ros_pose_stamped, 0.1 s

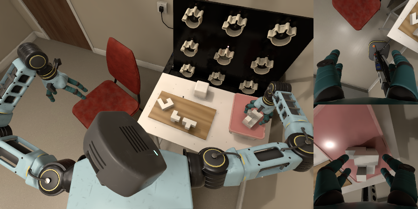R 376 -575 124, -5 7 -100, -79 -61 -1, 74, tips 19 -46 131, 19 45 132, -19 45 131, -19 -45 131. L 399 290 411, 0 0 -100, 0 -100 0, 112, tips 19 66 131, 19 -66 131, -19 -66 131, -19 66 131. Base. Camera -26 -112 1020, 49 5 -87, -4 -100 -8
right_pose: {position: {x: 0.3759, y: -0.5755, z: 0.1243}, orientation: {x: -0.897, y: 0.439, z: 0.037, w: 0.021}}
right_gripper: {position: 0.0744}
right_thumb: {thumb_x: 0.0186, thumb_y: -0.0456, thumb_z: 0.1314}
right_index: {index_x: 0.0186, index_y: 0.0451, index_z: 0.1316}
right_middle: {middle_x: -0.0186, middle_y: 0.0451, middle_z: 0.1310}
right_ring: {ring_x: -0.0186, ring_y: -0.0451, ring_z: 0.1311}
left_pose: {position: {x: 0.3991, y: 0.2897, z: 0.4111}, orientation: {x: 1.000, y: 0.000, z: -0.001, w: 0.000}}
left_gripper: {position: 0.1117}
left_thumb: {thumb_x: 0.0186, thumb_y: 0.0661, thumb_z: 0.1310}
left_index: {index_x: 0.0186, index_y: -0.0661, index_z: 0.1310}
left_middle: {middle_x: -0.0186, middle_y: -0.0661, middle_z: 0.1310}
left_ring: {ring_x: -0.0186, ring_y: 0.0661, ring_z: 0.1310}
base: {forward: 0.0000, left: 0.0000, turn_left: 0.000}

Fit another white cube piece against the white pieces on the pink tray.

right_pose: {position: {x: 0.3755, y: -0.5760, z: 0.1374}, orientation: {x: -0.897, y: 0.439, z: 0.037, w: 0.022}}
right_gripper: {position: 0.0673}
right_thumb: {thumb_x: 0.0186, thumb_y: -0.0415, thumb_z: 0.1314}
right_index: {index_x: 0.0186, index_y: 0.0411, index_z: 0.1316}
right_middle: {middle_x: -0.0186, middle_y: 0.0411, middle_z: 0.1310}
right_ring: {ring_x: -0.0186, ring_y: -0.0410, ring_z: 0.1310}
left_pose: {position: {x: 0.3992, y: 0.2897, z: 0.4111}, orientation: {x: 1.000, y: 0.000, z: -0.001, w: 0.001}}
base: {forward: 0.0001, left: 0.0001, turn_left: 0.000}
